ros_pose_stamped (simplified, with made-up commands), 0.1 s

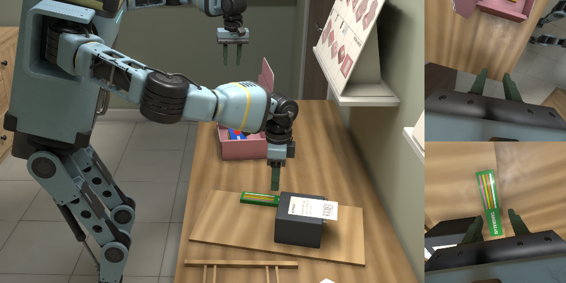R 563 -363 78, 0 0 -100, 22 98 0, 56. L 500 258 208, -3 0 -100, -100 -2 3, 36. Base. Camera 344 -1471 770, 4 89 -46, 100 -5 -1
right_pose: {position: {x: 0.5629, y: -0.3633, z: 0.0778}, orientation: {x: -0.109, y: -0.994, z: -0.001, w: 0.002}}
right_gripper: {position: 0.0558}
left_pose: {position: {x: 0.4995, y: 0.2580, z: 0.2081}, orientation: {x: 0.713, y: -0.701, z: -0.011, w: 0.010}}
left_gripper: {position: 0.0358}
base: {forward: 0.0000, left: 0.0000, turn_left: 0.000}

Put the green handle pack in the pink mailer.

right_pose: {position: {x: 0.5623, y: -0.3664, z: 0.0688}, orientation: {x: -0.118, y: -0.993, z: -0.001, w: 0.002}}
